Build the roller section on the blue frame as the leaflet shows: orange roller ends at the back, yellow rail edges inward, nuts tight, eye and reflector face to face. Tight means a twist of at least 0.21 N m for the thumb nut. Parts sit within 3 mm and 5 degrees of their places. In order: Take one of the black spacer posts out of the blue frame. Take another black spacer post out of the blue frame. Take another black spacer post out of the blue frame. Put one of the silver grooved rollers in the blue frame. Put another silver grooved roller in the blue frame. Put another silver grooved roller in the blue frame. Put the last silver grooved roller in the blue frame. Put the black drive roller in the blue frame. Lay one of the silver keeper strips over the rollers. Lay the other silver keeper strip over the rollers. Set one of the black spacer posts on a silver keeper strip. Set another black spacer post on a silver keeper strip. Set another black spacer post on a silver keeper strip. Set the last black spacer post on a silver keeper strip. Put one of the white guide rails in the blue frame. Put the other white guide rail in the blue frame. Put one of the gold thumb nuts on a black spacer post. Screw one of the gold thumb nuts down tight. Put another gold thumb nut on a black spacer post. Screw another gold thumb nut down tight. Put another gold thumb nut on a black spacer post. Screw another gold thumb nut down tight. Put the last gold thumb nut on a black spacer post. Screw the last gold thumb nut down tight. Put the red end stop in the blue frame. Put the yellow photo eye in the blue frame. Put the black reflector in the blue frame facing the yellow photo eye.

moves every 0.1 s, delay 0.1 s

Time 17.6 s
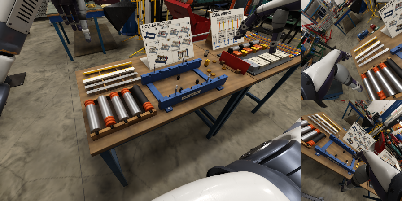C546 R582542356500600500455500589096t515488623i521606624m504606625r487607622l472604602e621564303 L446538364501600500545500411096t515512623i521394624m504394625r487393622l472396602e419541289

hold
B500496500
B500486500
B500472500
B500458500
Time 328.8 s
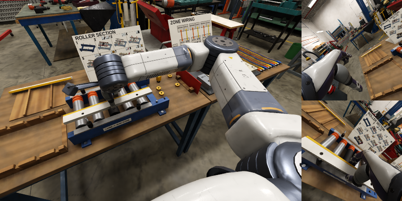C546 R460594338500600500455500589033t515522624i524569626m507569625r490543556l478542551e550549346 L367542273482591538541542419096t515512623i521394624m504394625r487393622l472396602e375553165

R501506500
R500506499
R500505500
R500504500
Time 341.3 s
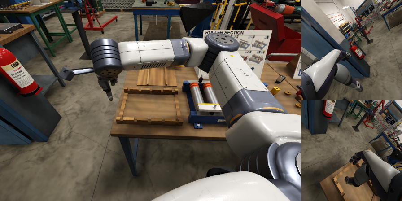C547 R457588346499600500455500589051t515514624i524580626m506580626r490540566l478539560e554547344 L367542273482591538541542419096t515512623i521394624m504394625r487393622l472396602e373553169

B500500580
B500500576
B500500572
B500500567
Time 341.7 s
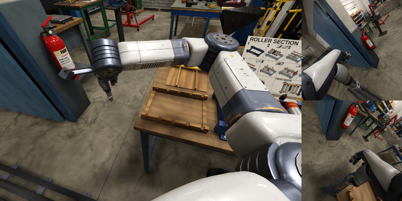C546 R457588346499600500455500589051t515514624i524580626m506580626r490540566l478539560e553547345 L367542273482591538541542419096t515512623i521394624m504394625r487393622l472396602e373553169

B500500560
B500500552
B500500544
B500500535
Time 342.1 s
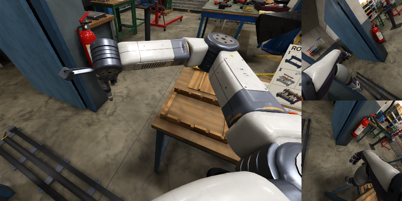C546 R457588346499600500455499589051t515514624i524580626m506580626r490540566l478539560e552547345 L367542273482591538541542419096t515512623i521394624m504394625r487393622l472396602e374553167

B500500526
B500500516
hold
hold
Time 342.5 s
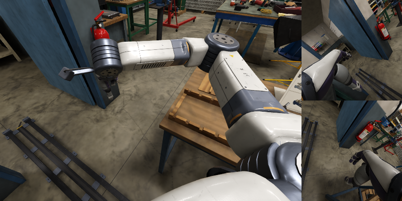C546 R457588346499600500455499589051t515514624i524580626m506580626r490540566l478539560e550547346 L367542273482591538541542419096t515512623i521394624m504394625r487393622l472396602e375553166

R501500501 B500500500
R506500505500501500500
R511500510500502500500
R517501516500504500500
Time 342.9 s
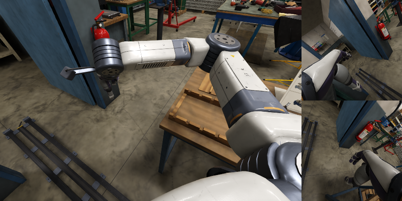C546 R458588348499600500456499590051t515514624i524580626m506580626r490540566l478539560e551547346 L367542273482591538541542419096t515512623i521394624m504394625r487393622l472396602e375553165

R521501521500505500500
R524501525500505500500
R528500528500506500500
R533500531500507500500e531499495
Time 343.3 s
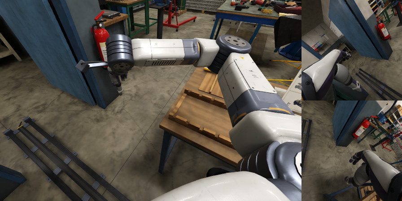C547 R467589356499600500462499592051t515514624i524580626m506580626r490540566l478539560e558549345 L367542273482591538541542419096t515512623i521394624m504394625r487393622l472396602e375553165

R538499535500508500500 Le500500500
R542500538500508500500e534500491
R543503538500509499500
R541499538500509499500
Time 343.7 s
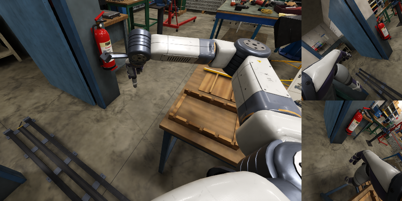C546 R482589370499600500472500596051t515514624i524580626m506580626r490540566l478539560e571550343 L367543273482591538541542419096t515512623i521394624m504394625r487393622l472396602e375553165

R540501537500508500500
R540500536500508500500
R542502537500509500500m500499500
R542502536500509500500e520499490
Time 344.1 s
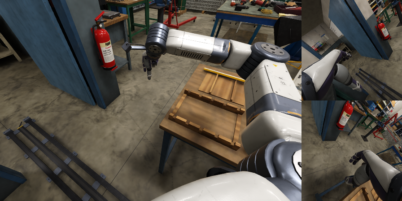C546 R496590383499600500482500598051t515514624i524580626m506580626r490540566l478539560e582551339 L367543273482591538541542419096t515512623i521394624m504394625r487393622l472396602e375553165

R543502535500508500500
R546502534501508500500
R549503534501509499500
R549503530500510499500
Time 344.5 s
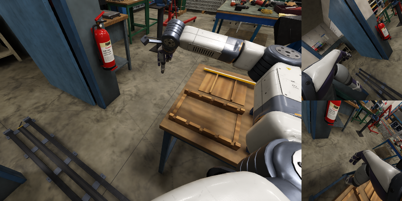C546 R516591399499600500495500600051t515514624i524580626m506579626r490540566l478539560e590552335 L367543273482591538541542419096t515512623i521394624m504394625r487393622l472396602e375553165

R548504527500510500500
R549505524500509500500
R549505522501509500500i500499500
R549507519500510500500e514499490
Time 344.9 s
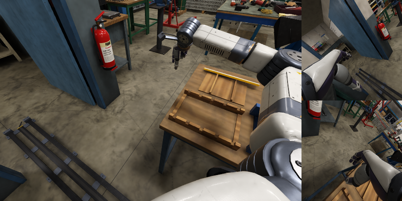C547 R536593409500600499508501600051t515514624i524580626m506579626r490540566l478539560e596553331 L367543273482591538541542419096t515512623i521394624m504394625r487393622l472396602e375553165

R550510517500510500500 Le499503502
R552510515500510499500e514500489
R554510512501510499500
R555507509501510500500
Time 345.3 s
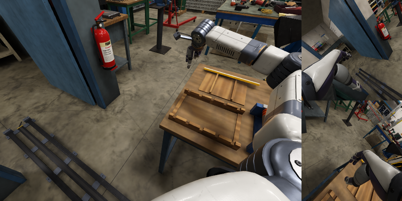C547 R553595415500600499520501598050t515514624i524579626m506579626r490540566l478539560e601554327 L367543273482591538541542419096t515512623i521394624m504394625r487393622l472396602e375553165

R556509505500509500500
R555508504500509500500
R556510505500510500500
R556511505500510500500
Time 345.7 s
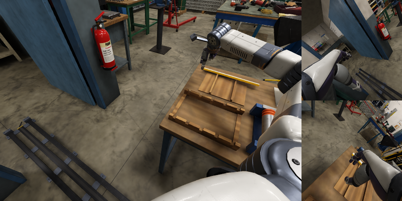C546 R575599418500600500532501595050t515514624i524579626m506579626r490540566l478539560e607554321 L367543273482591538541542419096t515512623i521394624m504394625r487393622l472396602e375553165

R556510506500510500500
R556508505500510499500
R556505505501509499500
R554507504501509499500
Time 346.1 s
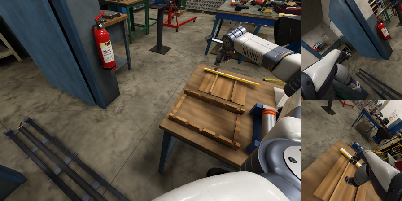C546 R598603420499600499545501589050t515514624i524579626m506579626r490540566l478539560e610555318 L367543273482591538541542419096t515512623i521394624m504394625r487393622l472396602e375553165

R551511504500509500500
R543518505500509500500
R536523506500507500500
R526526507501505499500
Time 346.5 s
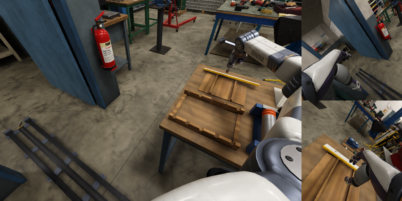C546 R620609422499600499557501582050t515514624i524579626m506579626r490540566l478539560e610556319 L367543273482591538541542419096t515512623i521394624m504394625r487393622l472396602e375553165

R519526506501504499500
R513524504e491505509
R509520503500502500500 Le499503502
R505515502e494503506
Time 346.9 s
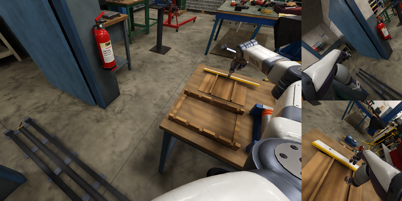C547 R627618424500600500560500580050t515514624i524579626m506579626r490540566l478539560e606560322 L367544273482591538541542419096t515512623i521394624m504394625r487393622l472396602e375553164

R503511501
R502503502
hold
R500500500
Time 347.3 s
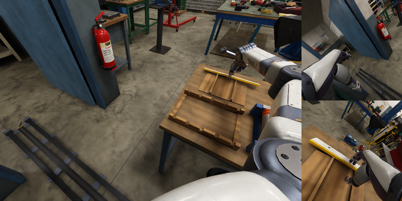C546 R629622425500600500561500579050t515514624i524579626m506579626r490540566l478539560e605560324 L367543273482591538541542419096t515512623i521394624m504394625r487393622l472396602e375553165

hold
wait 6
R499501501
R499503502
R498504503
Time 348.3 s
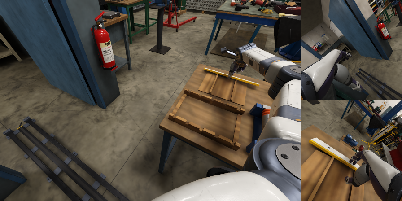C546 R628622425500600500561500579050t515514624i524579626m506579626r490540566l478539560e604561324 L367543273482591538541542419096t515512623i521394624m504394625r487393622l472396602e375553165

R498504503
R497504503
R498504503
R498505503
